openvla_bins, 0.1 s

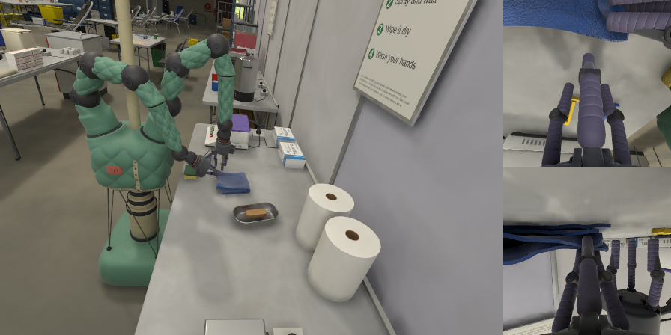R -169 34 1297, 65 41 64, -68 -8 73, 7. L -166 -10 1370, -15 83 54, -69 31 -66, 46. Camera 759, 14 -84 -52

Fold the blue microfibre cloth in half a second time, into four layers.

129 127 128 128 128 128 62 128 128 128 128 128 128 115
